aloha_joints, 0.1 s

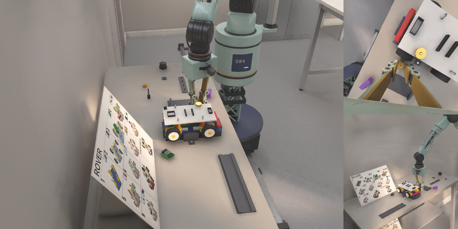R joints 28 44 98 0 38 -51, 745 -378 39, 0 0 -100, 40 -92 0, 23. Torso joints 103. Base. Camera 1847 -574 798, -81 6 -58, 9 100 -3
[0.486, 0.762, 1.715, 0.001, 0.660, -0.896, 0.13, 0.103, 0.000, 0.000, 0.000]

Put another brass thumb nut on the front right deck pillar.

[0.486, 0.732, 1.700, 0.001, 0.709, -0.896, 0.06, 0.104, 0.000, 0.000, 0.000]
